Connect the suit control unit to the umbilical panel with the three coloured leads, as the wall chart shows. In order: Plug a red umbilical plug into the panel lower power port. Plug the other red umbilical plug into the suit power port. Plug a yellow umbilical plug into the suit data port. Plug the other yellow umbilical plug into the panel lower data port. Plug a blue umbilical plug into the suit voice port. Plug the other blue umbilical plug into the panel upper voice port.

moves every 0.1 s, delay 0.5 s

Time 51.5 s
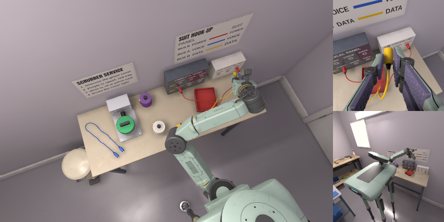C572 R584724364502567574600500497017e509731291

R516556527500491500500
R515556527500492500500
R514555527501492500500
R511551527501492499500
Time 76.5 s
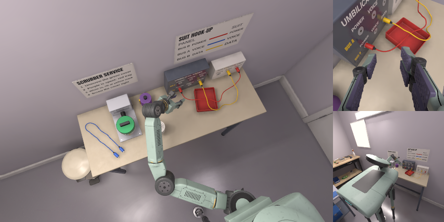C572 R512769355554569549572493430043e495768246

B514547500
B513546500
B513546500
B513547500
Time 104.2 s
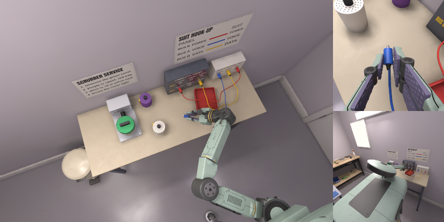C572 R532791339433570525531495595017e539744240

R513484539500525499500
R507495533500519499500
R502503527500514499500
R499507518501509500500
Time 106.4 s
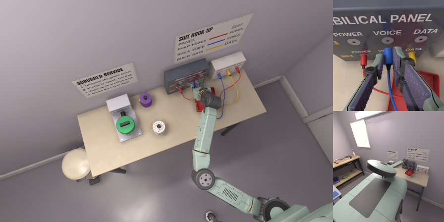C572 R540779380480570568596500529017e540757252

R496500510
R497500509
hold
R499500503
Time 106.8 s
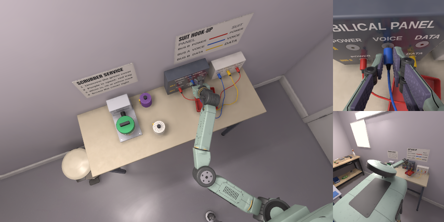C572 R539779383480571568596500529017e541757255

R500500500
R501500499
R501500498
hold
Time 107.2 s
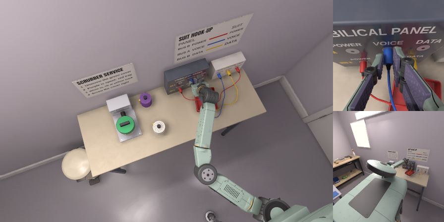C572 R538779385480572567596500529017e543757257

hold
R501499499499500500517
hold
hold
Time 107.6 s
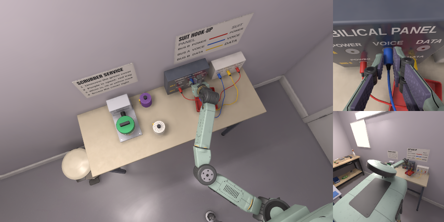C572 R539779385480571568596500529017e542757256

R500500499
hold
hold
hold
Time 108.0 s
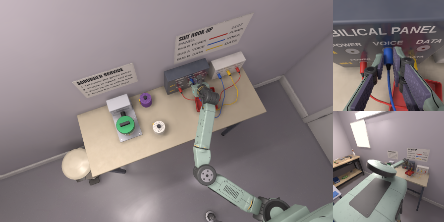C572 R539779385479571568596500529018e542757256

R500497498
R501493496
R503486491
R505480486500500500509
R507473480
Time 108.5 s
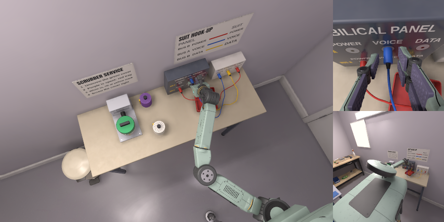C572 R539778384479571568596500529034e542757256

R508469474500500500521
R510464468499500499500
R510464466499500499517
R510467468
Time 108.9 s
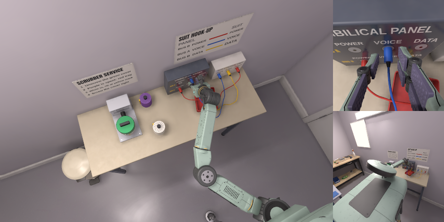C572 R539775383479571568596500529034e542755254

R509472472499500500510
R507479480498500500500
R504487487
R502494494
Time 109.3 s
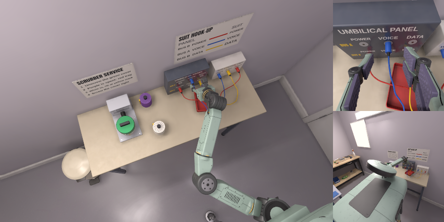C572 R543762372479571568596500529056e540748246

hold
hold
hold
hold
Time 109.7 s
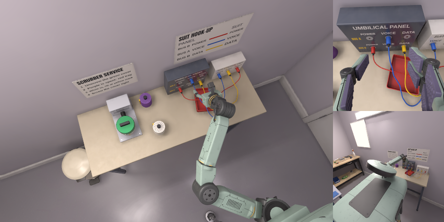C572 R546750360479571567596501529070e539742238

hold
hold
hold
hold
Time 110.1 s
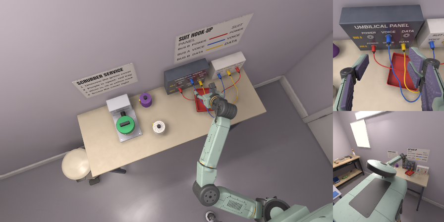C572 R547748358480572567596500529070e539741237

hold
hold
hold
hold
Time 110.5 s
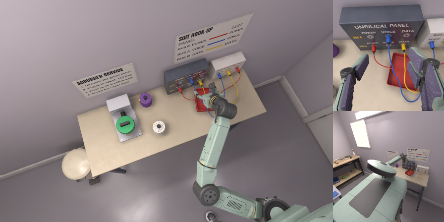C572 R547749358480572566596500529070e539741237

hold
hold
hold
hold
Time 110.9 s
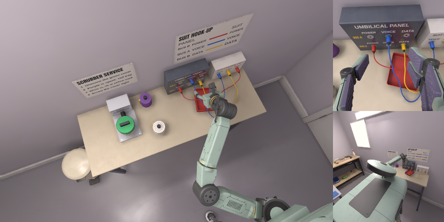C572 R547749358480572566596500529070e539741237

done
